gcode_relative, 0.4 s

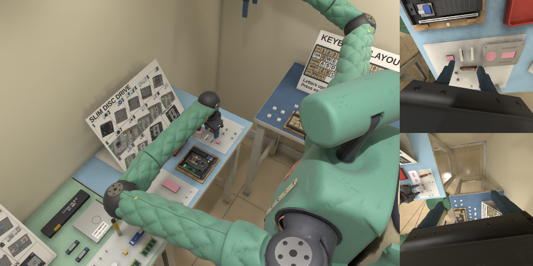R 543 -718 1225, 0 0 -100, 0 -100 0, 110. L 524 -318 848, -3 -13 -99, 90 -43 3, 53. Camera 174 535 1978, 27 -57 -78, -90 -44 0

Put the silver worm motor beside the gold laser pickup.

T2 G91 G1 X-0.6 Y-24.6 Z-5.1 A-0.4 B1.5 C12.6 S52.6
